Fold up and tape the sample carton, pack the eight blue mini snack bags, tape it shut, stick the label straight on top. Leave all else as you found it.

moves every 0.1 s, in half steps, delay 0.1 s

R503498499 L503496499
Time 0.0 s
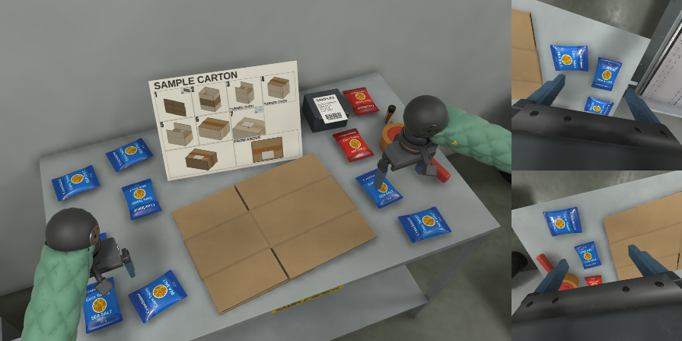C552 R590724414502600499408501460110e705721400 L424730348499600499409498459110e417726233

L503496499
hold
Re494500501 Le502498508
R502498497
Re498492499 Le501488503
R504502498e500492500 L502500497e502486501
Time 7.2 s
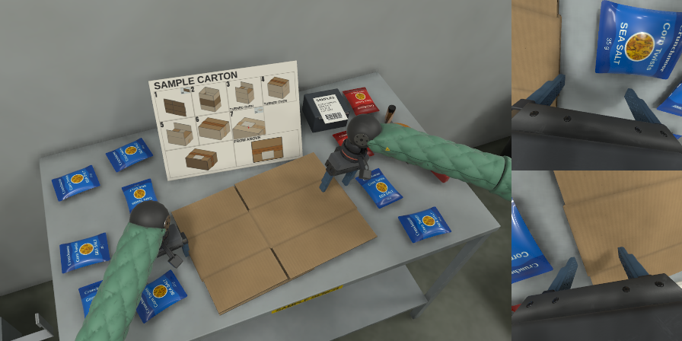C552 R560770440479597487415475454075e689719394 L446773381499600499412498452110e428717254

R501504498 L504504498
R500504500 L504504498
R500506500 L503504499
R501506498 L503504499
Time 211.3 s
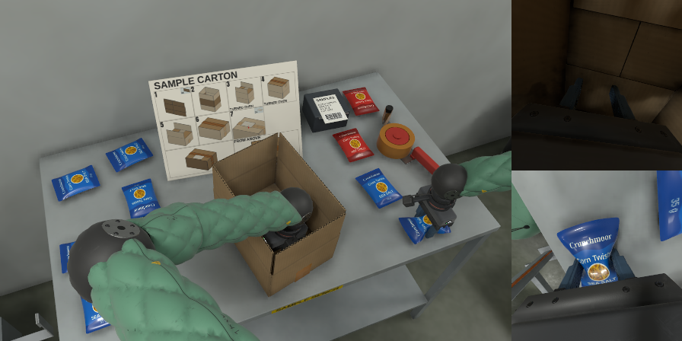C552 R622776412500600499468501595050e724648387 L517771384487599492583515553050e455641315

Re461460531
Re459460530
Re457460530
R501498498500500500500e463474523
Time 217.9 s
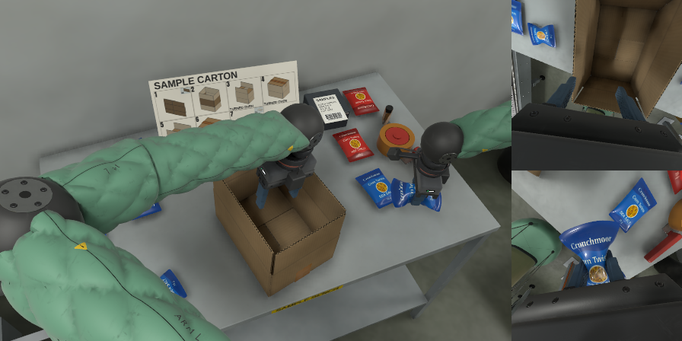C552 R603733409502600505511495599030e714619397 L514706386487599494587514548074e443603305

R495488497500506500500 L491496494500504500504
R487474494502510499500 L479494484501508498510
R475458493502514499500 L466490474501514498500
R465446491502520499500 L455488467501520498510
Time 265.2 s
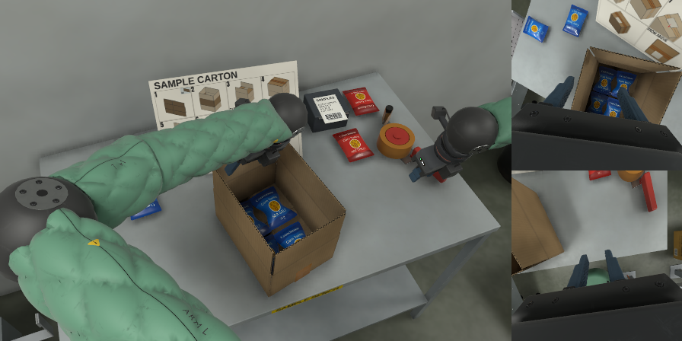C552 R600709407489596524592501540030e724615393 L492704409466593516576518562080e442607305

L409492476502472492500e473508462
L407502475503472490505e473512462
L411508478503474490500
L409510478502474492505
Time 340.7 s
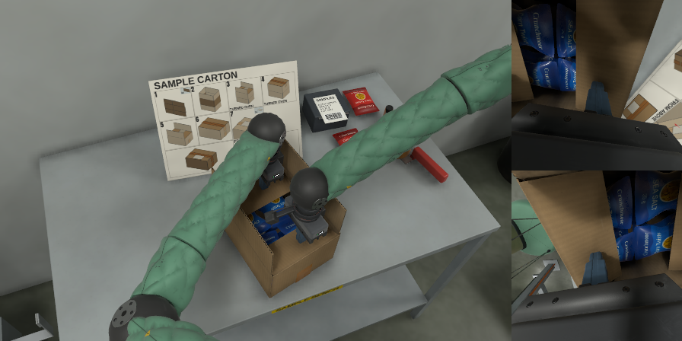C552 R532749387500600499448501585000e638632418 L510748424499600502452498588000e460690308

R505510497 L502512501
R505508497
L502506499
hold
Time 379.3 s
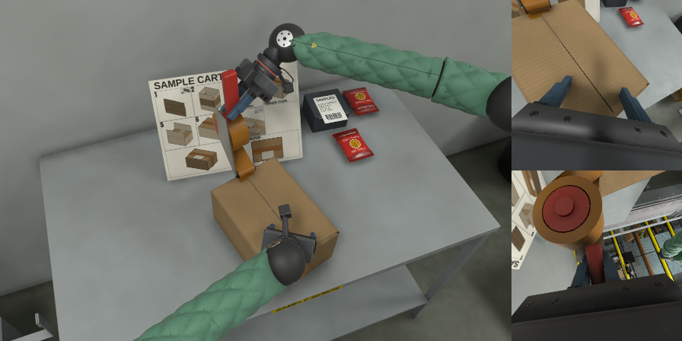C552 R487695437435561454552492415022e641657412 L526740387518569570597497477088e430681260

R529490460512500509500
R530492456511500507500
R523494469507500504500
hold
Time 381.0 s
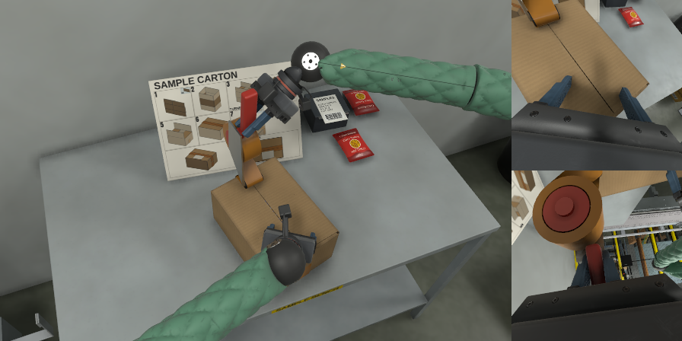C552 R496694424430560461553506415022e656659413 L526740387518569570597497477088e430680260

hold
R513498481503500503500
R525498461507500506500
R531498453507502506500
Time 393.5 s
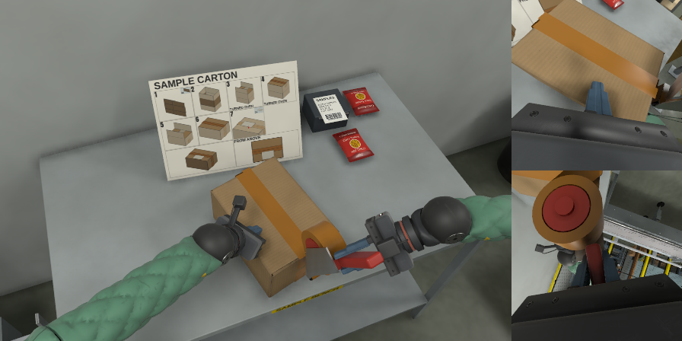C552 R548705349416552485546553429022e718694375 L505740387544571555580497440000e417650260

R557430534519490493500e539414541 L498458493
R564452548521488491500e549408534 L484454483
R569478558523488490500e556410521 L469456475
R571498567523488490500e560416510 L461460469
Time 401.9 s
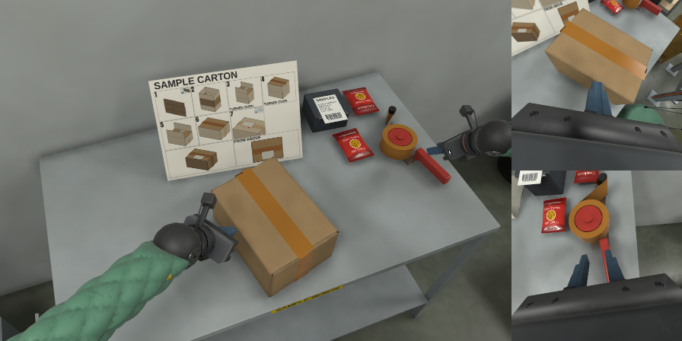C552 R633747462467579551585503552026e751655373 L490724378544571555580497440000e412636244

R492470492
R497482495
R499492498
hold
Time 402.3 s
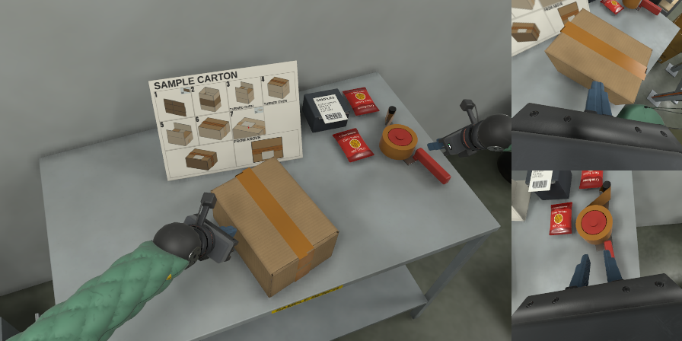C552 R632743461467579551585503552026e752654373 L490724378544571555580497440000e412636244

hold
hold
hold
R501498498
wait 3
R499498498
R491498495498498501500
R480500490496498507500
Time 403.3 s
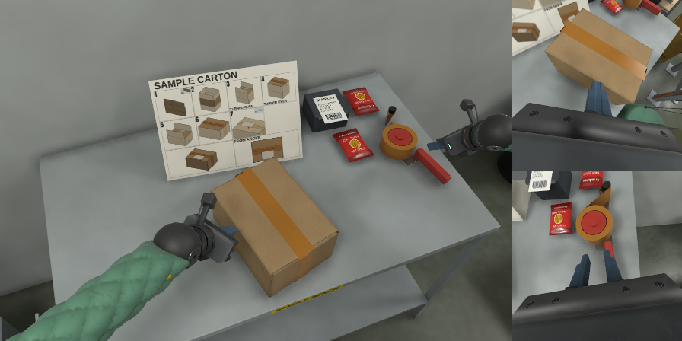C552 R631744461467579551585503552026e751654373 L490724378544571555580497440000e412636244

R465502484494496513500
R450504478491494518500e477512517
R436502475488492522500e471512521
R424498473486492527500e469516523
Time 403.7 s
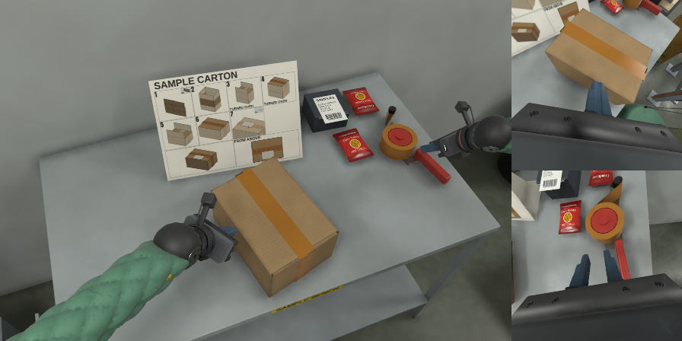C552 R623745458457578545583514555026e748655375 L490724378544571555580497440000e412635244

R411498468485492533500e467524522
R404490466485494540500e462524525
R395480466484496543500e458522526
R392472469483498547500e455522529
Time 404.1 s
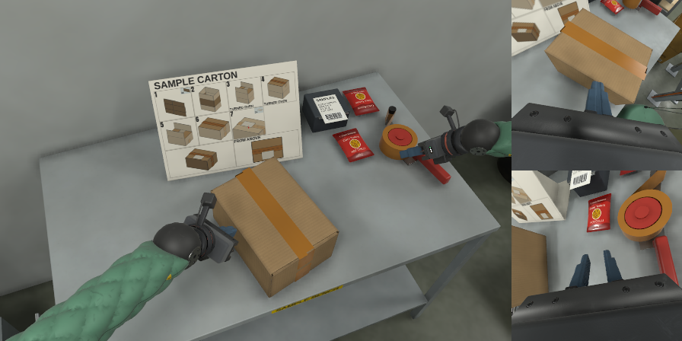C552 R604745452437570535574539555026e743659379 L490724378544571555580497440000e412635244

R387464472482500551500
R392456479482504553500
R396448487482508553500
R404446497484512554500e438512539
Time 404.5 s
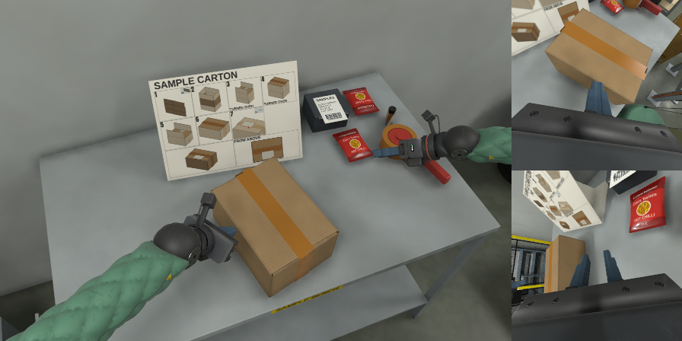C552 R581737447416547528554569547026e734666383 L490724378544571555580497440000e412635244

R413444508484518554500e435508543
R420444520484526554500e433508542
R434450530483532547500e431512540
R448454540484536543500e431516533
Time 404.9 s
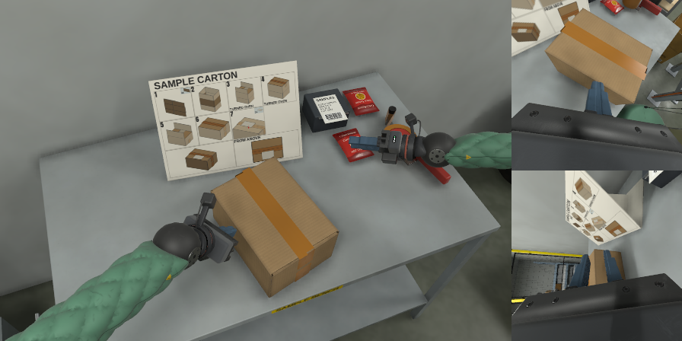C552 R563727451409517537530590531026e722667390 L490724378544571555580497440000e412635244

R462466548483540541500e432520529
R474480551484542535500e431518527
R484492552484546529500e429518526
R496502553484548523500e431514525
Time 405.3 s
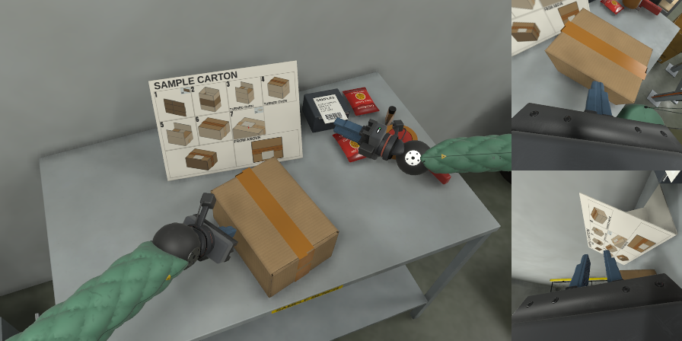C552 R555721461420500561511598515026e710670396 L490724378544571555580497440000e412635244

R506514545483546518500e434514522
R510520540484546512500e434512522
R516526533483546508500e437510520
R520532524482544504500e440510517
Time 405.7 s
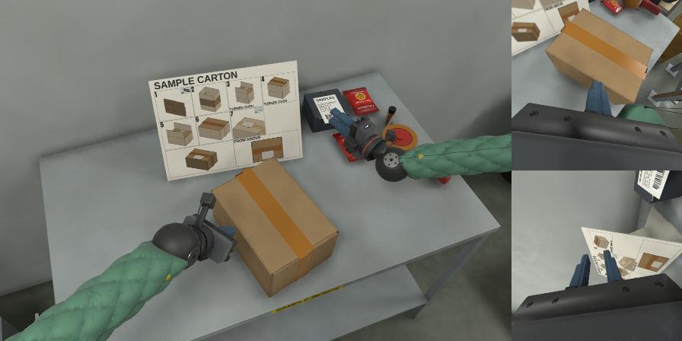C552 R556725470444500583502600501026e699671400 L490724378544571555580497440000e412635244

R522532518485540500500e444506514
R524532511486536496500e447506513
R523530506486534496500e451506512
R523526500488530497500e456506511
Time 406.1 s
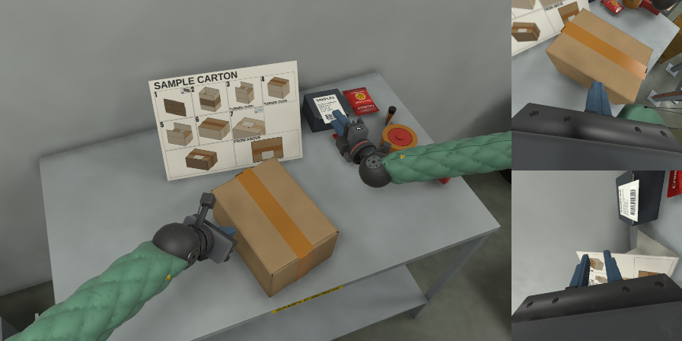C552 R560732474469510594502600490026e691671402 L490724378544571555580497440000e412635244

R519522497491524495500e461506508
R517518498491518495500e467504506
R511510497493514496500e472504505
R509506496e478504504
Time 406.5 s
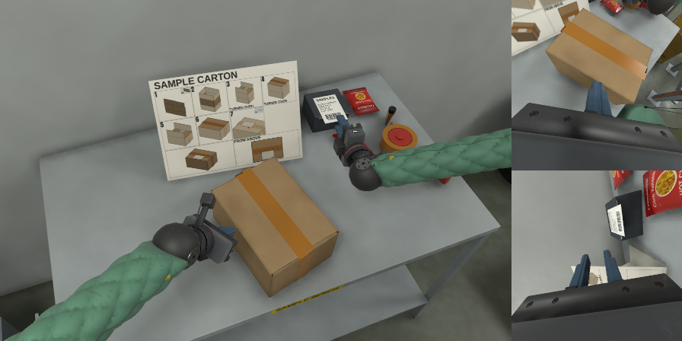C552 R563737474484517597503599483026e686671404 L490724378544571555580497440000e412635244

R505502497498504499500
hold
hold
hold
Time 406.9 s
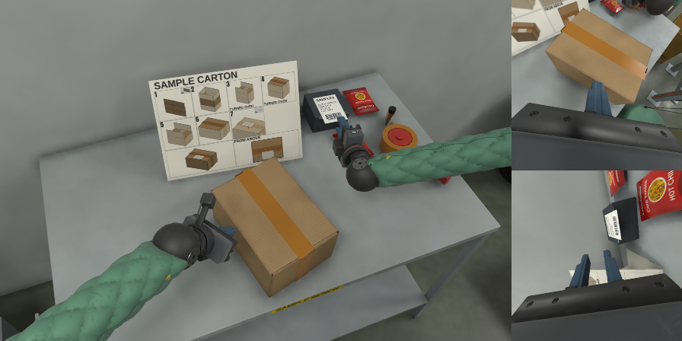C552 R564738474487518597503598482026e686671404 L490724378544571555580497440000e412635244

R502498499
hold
R504498499
R506498500
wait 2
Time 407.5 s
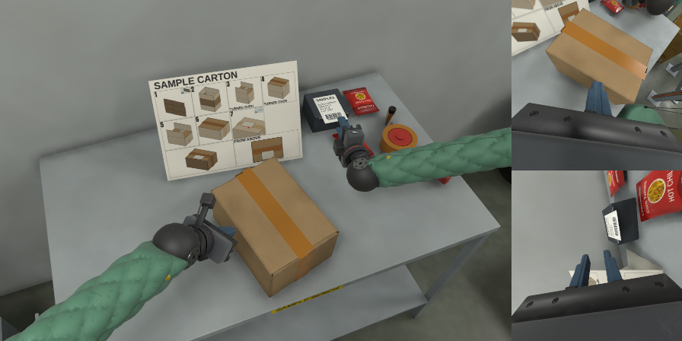C552 R564738474487518597503598482026e686671404 L490724378544571555580497440000e412635244

hold
R502504501
R501512504
R500520508
R499524512
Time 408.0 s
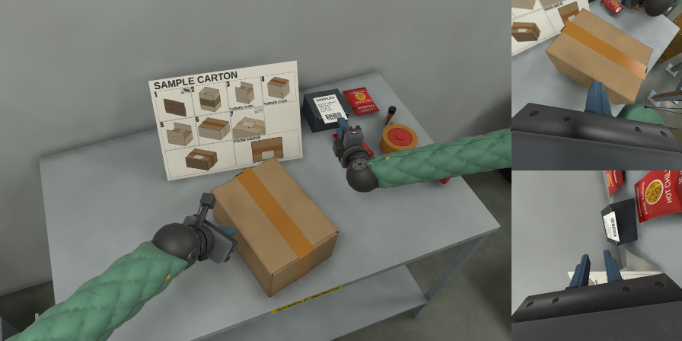C552 R564741475487518597503598482026e685672403 L490724378544571555580497440000e412635244

R500532516
R499538520
R500542525e461518498
R499540527
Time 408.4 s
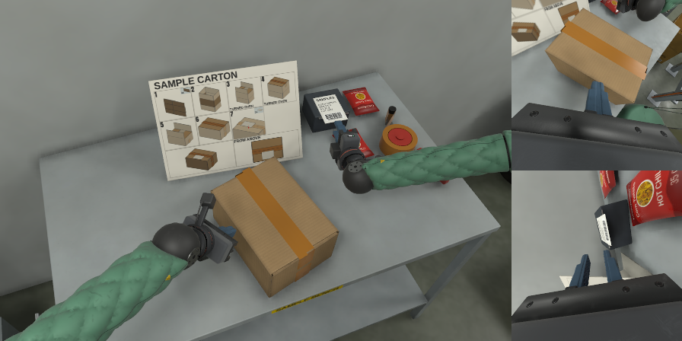C552 R564749479487518597503598482026e681676402 L490724378544571555580497440000e412635244

R497538526
R499534527
R499524529
R499516529
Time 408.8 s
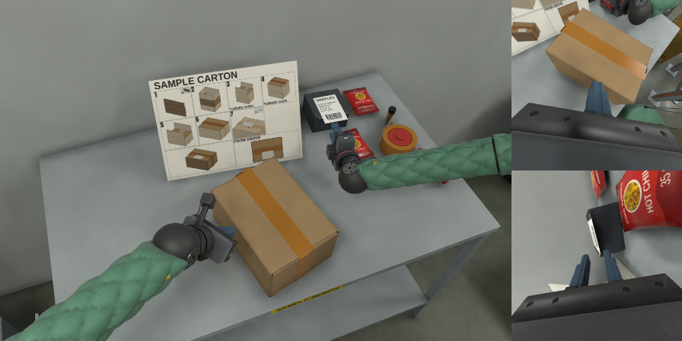C552 R563756486487518597503598482026e676679402 L490724378544571555580497440000e412635244

R498510522
R502506517
hold
hold
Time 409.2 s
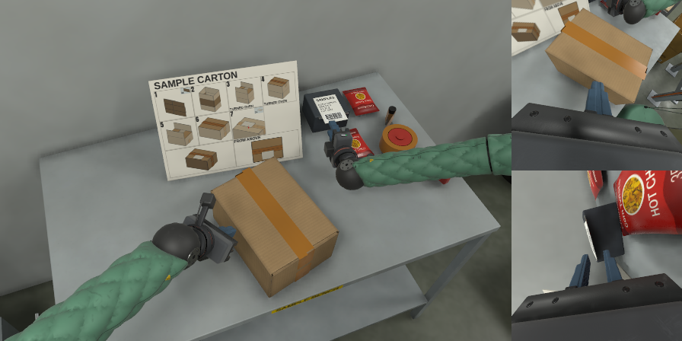C552 R562758490487518597503598482026e673680401 L490724378544571555580497440000e412635244

hold
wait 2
R502496501
R501496504500500500503
R500496506
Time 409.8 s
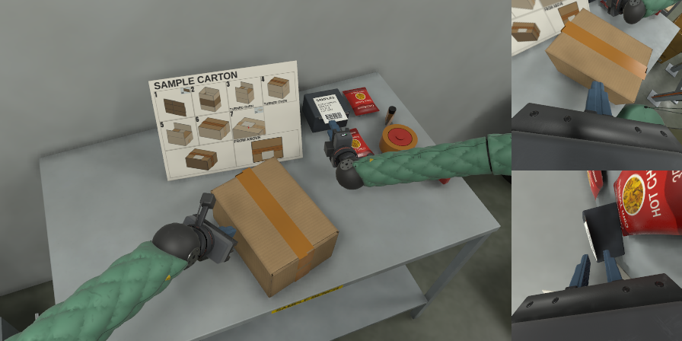C552 R562758490487519597503598482026e673680402 L490724378544571555580497440000e412635244

R500496508
R500496508500500500495e476498504
R501496511500500500494
R501494511
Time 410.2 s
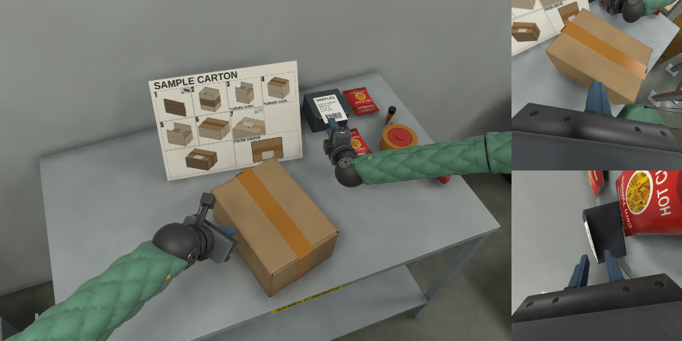C552 R562758492487518597503598482029e672679402 L490724378544571555580497440000e412635244

R501496511500500500504
R499496510500500500490
R502496509
R502496507
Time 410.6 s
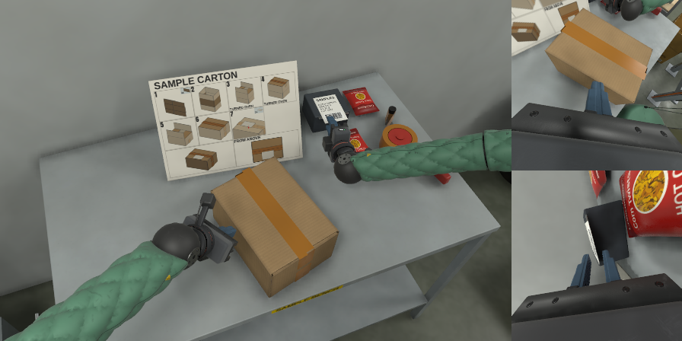C552 R561758494487519597503598482019e671679402 L490724378544571555580497440000e412635244

R503496505502500501503
R501496504
R504498501500500500500
hold
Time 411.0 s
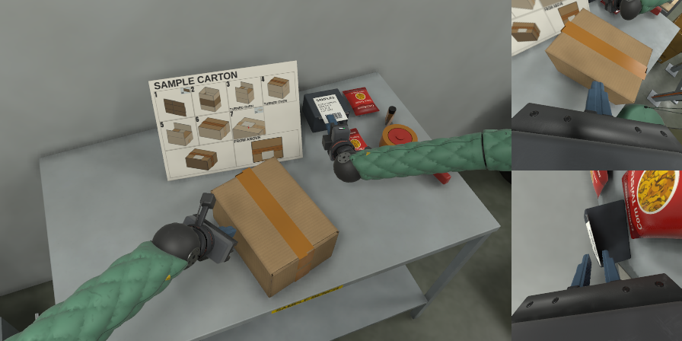C552 R561758496487518598503598482022e670679402 L490724378544571555580497440000e412635244

hold
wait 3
R502496499500500500478
hold
hold
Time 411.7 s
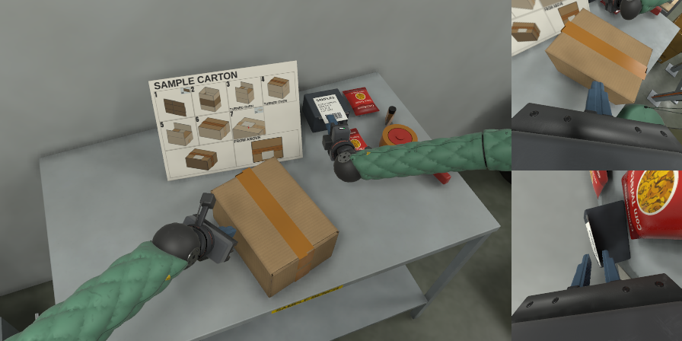C552 R561758495487518597504598482007e670678403 L490724378544571555580497440000e412635244

hold
hold
hold
hold
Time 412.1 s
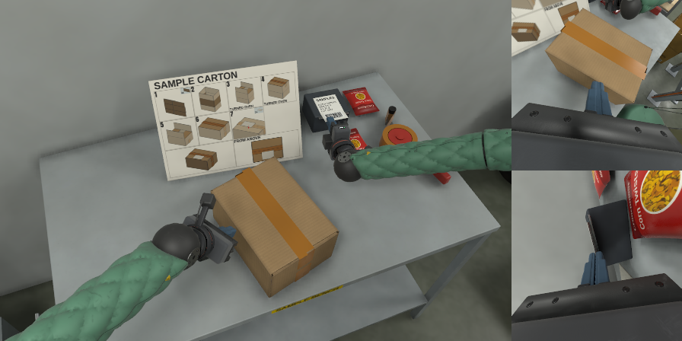C552 R561757495487517598503599483000e670678403 L490724378544571555580497440000e412635244

R501500496
R502496494
R502494492
R503490490
R503486488
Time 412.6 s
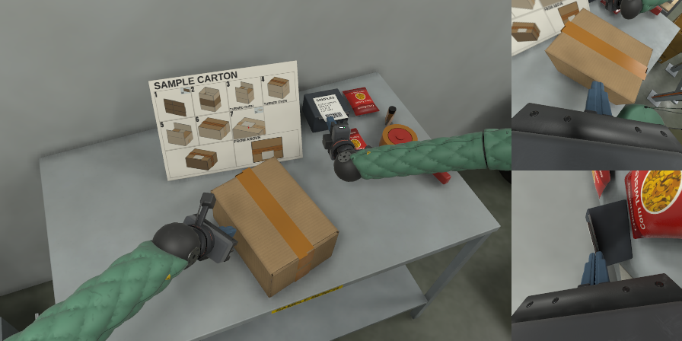C552 R561757495487518598504598482000e671678403 L490725378544571555580497440000e412635244

R505484489
R505486491
R504488493
R503488495
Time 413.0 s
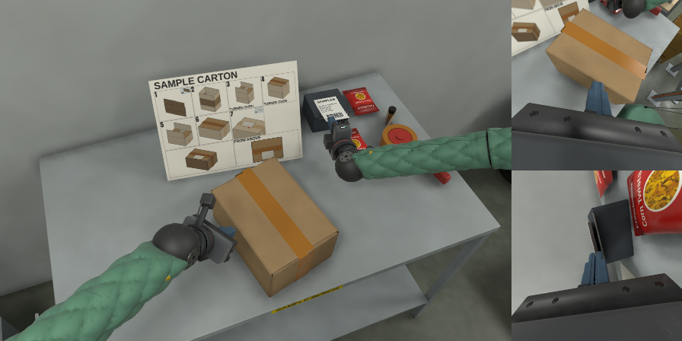C552 R562754493487518597504598482000e673677403 L490724378544571555580497440000e412635244

R503488495
R504486493
R504486493
R506486493
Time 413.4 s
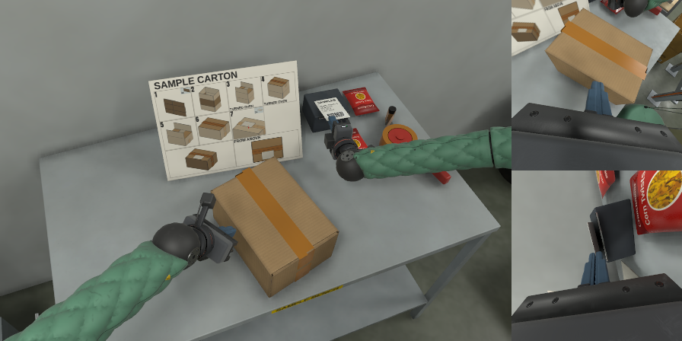C552 R562752492487518597504598482000e675676403 L490724378544571555580497440000e412635244

R504488493
R504486493e491496504
R502486492e490494506
R504486493
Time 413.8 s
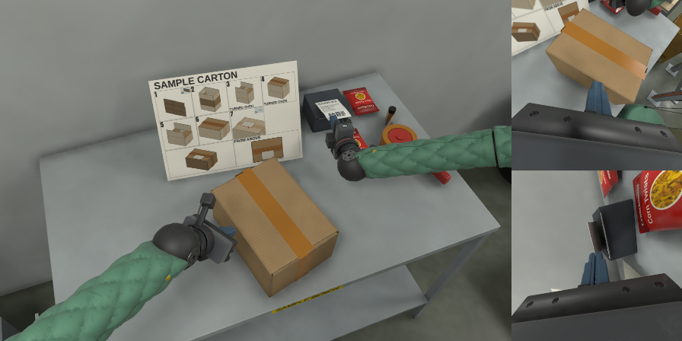C552 R562750491487518597504598482000e676675404 L490724378544571555580497440000e412635244

R505488491
R504486493
R503490495
R503494495
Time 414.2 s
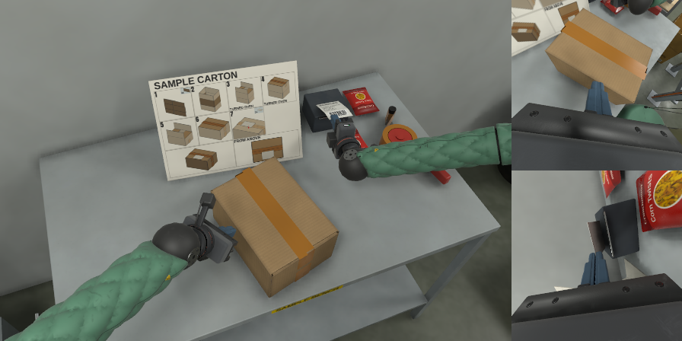C552 R563748490487518597504598482000e677674404 L490724378544571555580497440000e412635244

R503496497
hold
hold
hold
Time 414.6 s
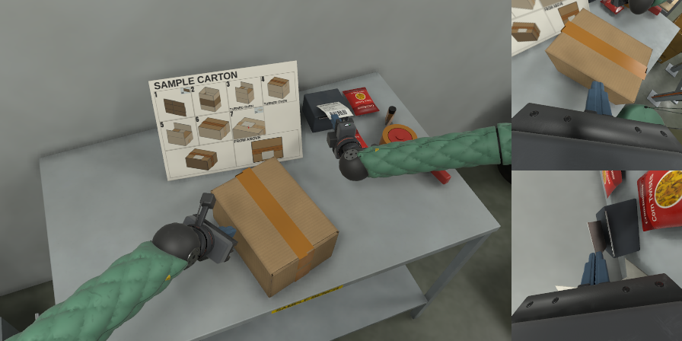C552 R563748489487518597504598482000e678674404 L490724378544571555580497440000e412635244

R503488497
R503476495
R506464493
R507456489
R506442485e510476509
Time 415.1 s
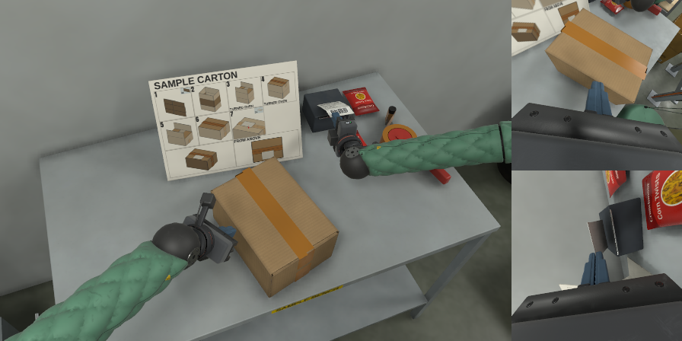C552 R563743488487518597504598482000e681672405 L490724378544571555580497440000e412635244

R507432481e514472510
R507432473e516474509
R506440462500498500500e519480505
R507446452500496500500e520484501
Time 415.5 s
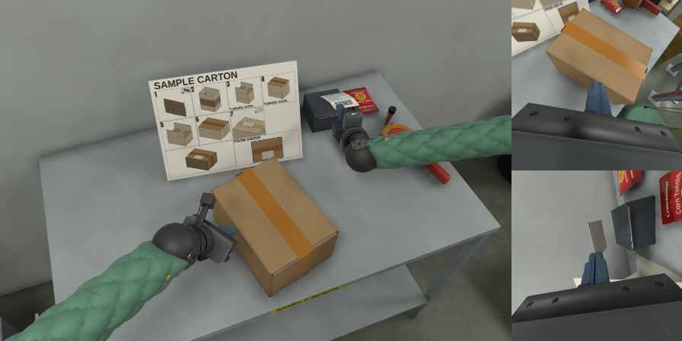C552 R564730483487519597504598482000e687665406 L490724378544571555580497440000e412635244

R506452446502494501500e521486499
R504462437502494501500e517492498
R503468436500494500500e513496499
R500472432500494500500e509500498
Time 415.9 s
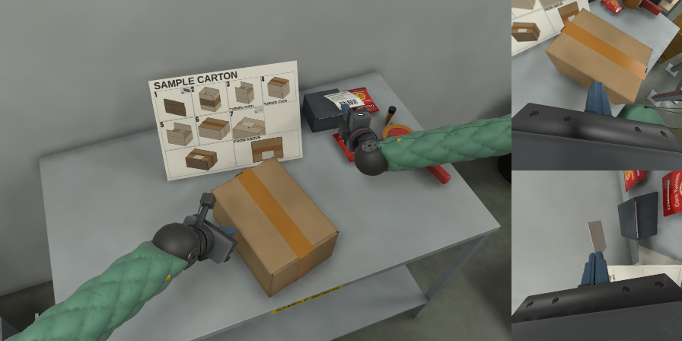C552 R565722472483518597505598482000e693663406 L490724378544571555580497440000e412635244

R498474431500494500500e507500498
R493478432500494500500e501502498
R488478430500494500500e494504498
R483484431500494500500e487508501
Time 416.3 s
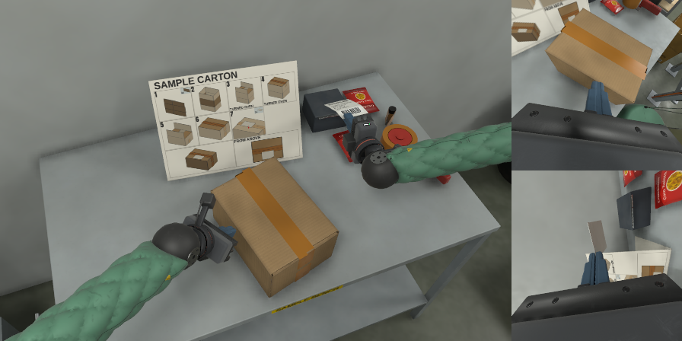C552 R563717458479519596506598482000e695662405 L490724378544571555580497440000e412635244

R481488433500494500500e483512502
R476490434500494500500e479514501
R474490435500492500500e475514502
R472492435502492501500e470514502
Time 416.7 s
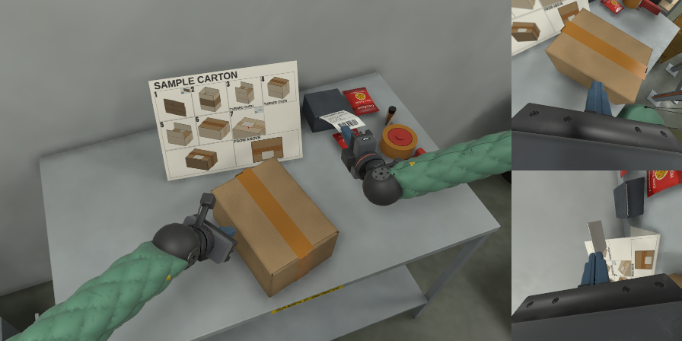C552 R559715444475519595507598482000e693664405 L490724378544571555580497440000e412635244

R470494436502494501500e468516502
R465492437500494500500e462516502
R463496438500494500500e460518504
R463498436500492500500
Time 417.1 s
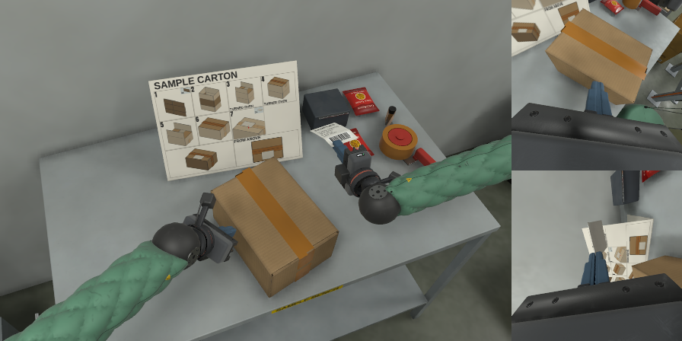C552 R552714431470519594508598483000e686667405 L490724378544571555580497440000e412635244

R461498438500492500500
R464498441501494498500
R461498438501494498500e450518501
R463498438500494500500e450514501
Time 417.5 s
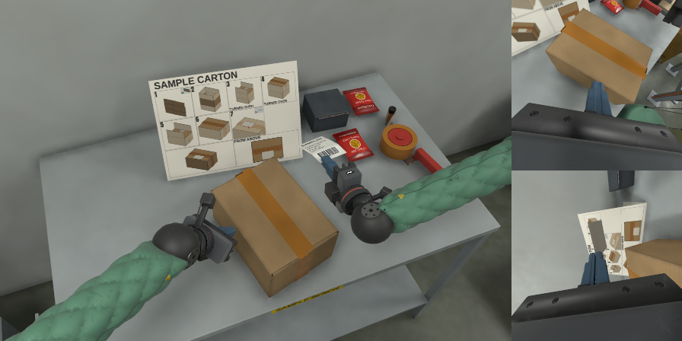C552 R543714419466519592509598483000e678672405 L490724378544571555580497440000e412635244

R461498438500492500500
R463500438498492499500
R465498439500494500500
R469498444500494500500e453516496
